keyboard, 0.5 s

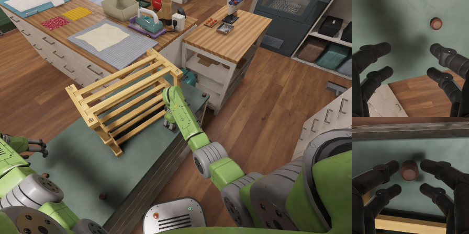R -13 763 445, 0 100 0, -60 0 -80, 25, tips 18 -21 146, 18 20 146, -18 21 147, -18 -21 147. L -591 638 220, -2 100 6, -83 1 -56, 48, tips 18 32 147, 18 -32 147, -18 -32 147, -18 32 147. Base. Camera 800, 0 84 55, 100 0 0

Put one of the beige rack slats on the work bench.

R> d3 r25 s5 i1 j1 L> d49 r94 w58 i2 e15 j1
